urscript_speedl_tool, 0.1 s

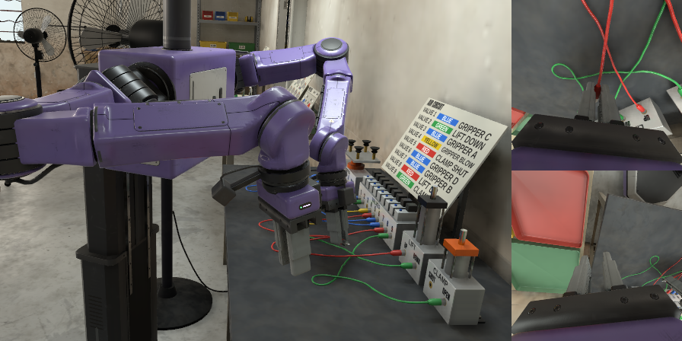R 73 328 624, 18 98 9, -44 0 90, 23. L 217 465 1004, 18 96 -22, 78 0 63, 11. Base. Camera 541, 2 30 95, 100 -5 0

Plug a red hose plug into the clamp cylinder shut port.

speedl(in_tool([0.000, 0.000, 0.000, 0.00, 0.00, 0.00]), a=5) # right
rq_move(192) # right
speedl(in_tool([-0.026, -0.005, 0.005, -0.02, 0.07, -0.15]), a=5) # left
rq_move(255) # left
set_base([0.000, 0.000, 0.00])
